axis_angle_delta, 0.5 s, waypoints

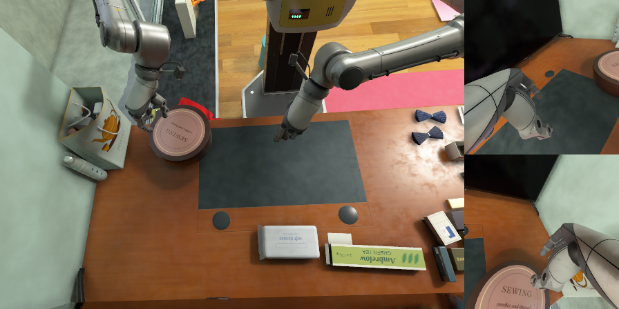R 522 -521 233, 6 6 -100, 71 -71 0, 28, tips 14 20 134, 17 81 135, 7 47 81, -10 44 71. L 549 -153 192, -11 -24 -97, -91 42 0, 37, tips 13 -14 134, 16 -88 135, 7 -47 80, -11 -43 72. Camera 882 -266 856, -36 -5 -93, 3 100 -7

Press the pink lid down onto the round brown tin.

done
